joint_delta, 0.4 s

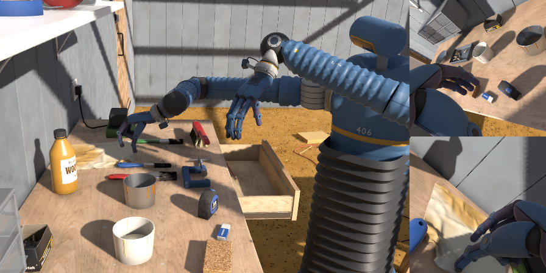R joints 88 70 -74 106 32 -95 85, 767 -611 205, 18 -27 -95, 52 -79 32, 17, tips 17 18 144, 15 68 142, 6 34 81, -9 31 70. L joints 109 13 -75 93 65 -99 74, 741 -139 386, 0 0 -100, -100 0 0, 116, tips 15 27 139, 23 -111 142, 6 -111 142, -10 -112 137. Torso joints 240. Camera 1622 431 742, -73 -59 -35, -64 77 3

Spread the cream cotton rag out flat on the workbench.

R510489518443634492483498t498498499i500498500m500501500r500500499 L499500499500500500500500
